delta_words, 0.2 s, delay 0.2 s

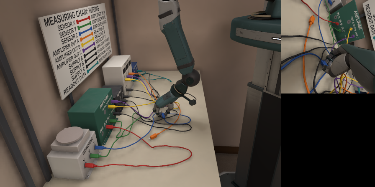R 61 550 877, -3 93 35, -100 0 -10, 8, tips 17 38 122, 23 61 124, 6 61 124. Base. Camera 567, -4 44 90, 100 9 0

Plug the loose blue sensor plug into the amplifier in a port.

R right 2 up 2 near 20 ccw 3 close 8t502527486i498485494m499486493 B500500500
